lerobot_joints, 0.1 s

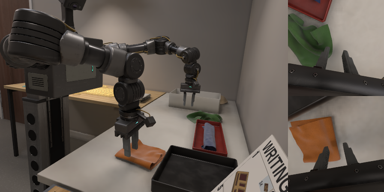R joints 99 34 -108 104 -68 6 166, 518 -213 840, 1 13 -99, -9 -99 -13, 37. L joints 107 35 -120 76 -73 18 55, 603 370 881, 0 0 -100, -96 -27 0, 34. Torso joints 653. Base. Camera 776 -754 1161, -37 90 -22, 92 39 5
{"right_j1.pos": 98.7, "right_j2.pos": 34.0, "right_j3.pos": -108.1, "right_j4.pos": 104.5, "right_j5.pos": -68.1, "right_j6.pos": 5.9, "right_j7.pos": 165.8, "right_grip.pos": 33, "left_j1.pos": 106.7, "left_j2.pos": 35.1, "left_j3.pos": -120.5, "left_j4.pos": 75.9, "left_j5.pos": -73.3, "left_j6.pos": 18.4, "left_j7.pos": 55.4, "left_grip.pos": 31, "t1.pos": 653.5, "forward.pos": 0.0, "left.pos": 0.0, "turn_left.pos": 0.0}

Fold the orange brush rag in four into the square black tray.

{"right_j1.pos": 96.1, "right_j2.pos": 34.7, "right_j3.pos": -107.8, "right_j4.pos": 104.0, "right_j5.pos": -65.4, "right_j6.pos": 4.4, "right_j7.pos": 163.6, "right_grip.pos": 33, "left_j1.pos": 106.8, "left_j2.pos": 35.1, "left_j3.pos": -120.4, "left_j4.pos": 75.9, "left_j5.pos": -73.3, "left_j6.pos": 18.4, "left_j7.pos": 55.5, "left_grip.pos": 31, "t1.pos": 653.5, "forward.pos": 0.0, "left.pos": 0.0, "turn_left.pos": 0.0}
